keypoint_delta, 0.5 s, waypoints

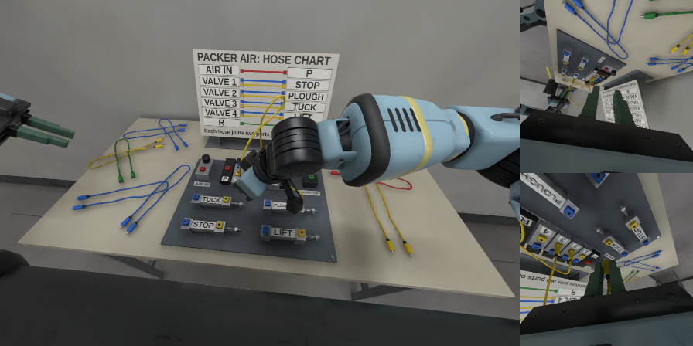R -40 348 256, -45 84 31, -57 0 -82, 12. L -479 270 341, 72 67 18, -25 0 97, 25. Base. Head 5 50. Camera 523, 0 76 65, 100 0 0

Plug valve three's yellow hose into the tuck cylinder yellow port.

R457572518484493497498493517 L500500500 B500500500
